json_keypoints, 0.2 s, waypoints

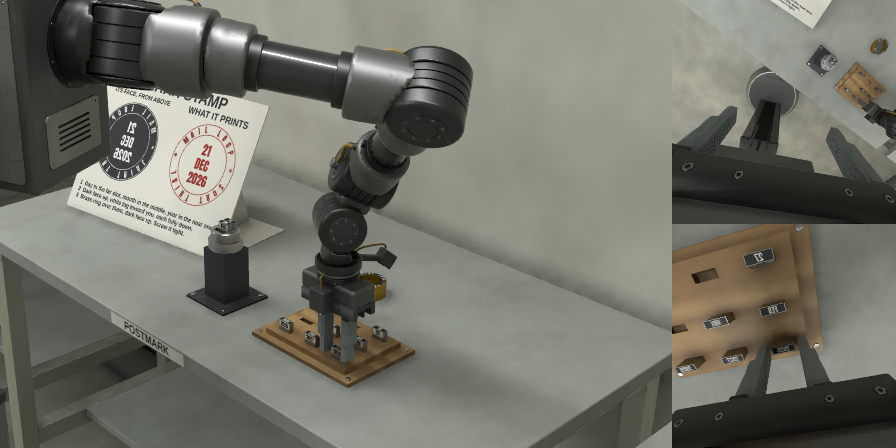R 258 -469 38, 0 0 -100, -39 -92 0, 34. L 313 -50 510, 0 0 -100, 0 -100 0, 110. Camera -1116 -1026 890, 85 35 -40, 38 -92 1
{"right": {"points": [258.7, -468.9, 158.3, 269.0, -443.8, 38.3, 247.7, -493.7, 38.3]}, "left": {"points": [312.7, -50.0, 629.6, 312.6, -114.9, 509.6, 312.5, 15.1, 509.7]}}

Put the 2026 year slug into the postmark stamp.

{"right": {"points": [258.8, -469.2, 158.1, 268.6, -445.5, 38.1, 248.5, -492.6, 38.1]}}
